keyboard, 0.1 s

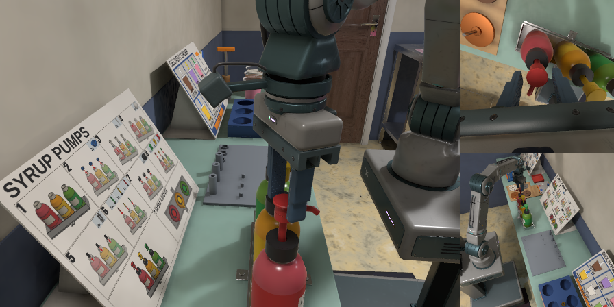R 67 230 333, 0 100 0, -33 0 94, 42. Camera 1265, 0 45 89, 100 0 0

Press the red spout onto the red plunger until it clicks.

> d1 r14 z40
